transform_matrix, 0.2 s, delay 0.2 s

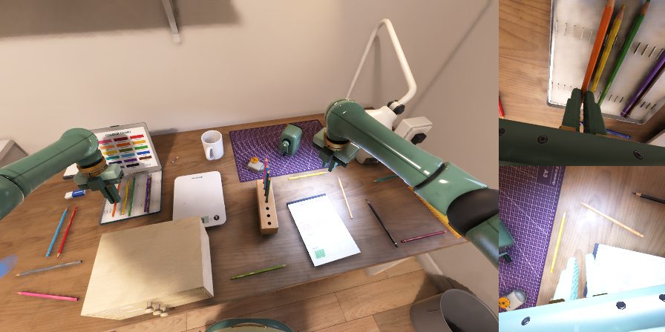R 549 -248 141, 13 -16 -98, -77 -64 0, 12. L 487 448 42, -24 -6 -97, 24 -97 0, 6. Base. Head 0 50. Camera 141 0 625, 64 0 -77, 0 -100 0
right matrix: 0.627 -0.767 0.135 0.549 -0.750 -0.641 -0.162 -0.248 0.210 0.000 -0.978 0.141; gripper: 0.012
left matrix: 0.940 0.243 -0.238 0.487 0.235 -0.970 -0.061 0.448 -0.246 0.001 -0.969 0.042; gripper: 0.006
base: 0.000 0.000 0.000
head: 0.001 0.873

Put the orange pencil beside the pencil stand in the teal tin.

right matrix: 0.627 -0.767 0.134 0.549 -0.750 -0.641 -0.162 -0.248 0.210 0.000 -0.978 0.141
left matrix: 0.940 0.242 -0.239 0.488 0.234 -0.970 -0.061 0.449 -0.247 0.002 -0.969 0.026; gripper: 0.021
